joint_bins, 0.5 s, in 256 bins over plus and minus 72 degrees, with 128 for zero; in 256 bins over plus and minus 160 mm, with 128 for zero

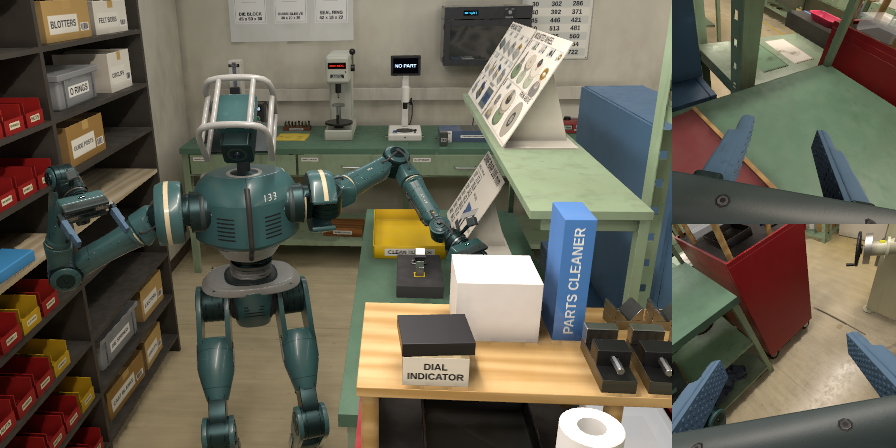R joints 5 61 66 131 -68 103 3, 290 -357 345, 71 48 -52, 57 -82 1, 110. L joints 72 128 -101 119 -25 -16 -61, 313 634 137, 84 41 -36, 44 -90 0, 54. Torso joints 345. Base. Camera 1780 -81 887, -92 18 -35, 20 98 -2

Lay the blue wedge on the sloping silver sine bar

128 128 128 128 128 128 128 255 108 120 140 128 151 102 126 125 128 129 128 128
